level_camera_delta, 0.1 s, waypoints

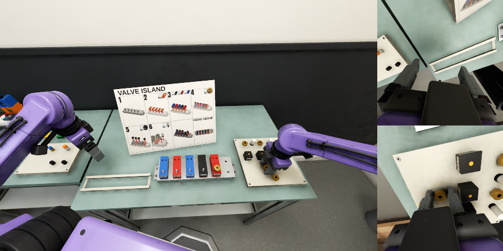R 326 573 270, 0 100 0, -4 0 100, 36. L -359 457 282, 0 100 0, 84 0 -54, 92. Base. Head 14 49. Camera 605, 0 75 66, 100 0 0

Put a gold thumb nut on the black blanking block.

R503500499500500500499 L500500500 B500500500 E499500
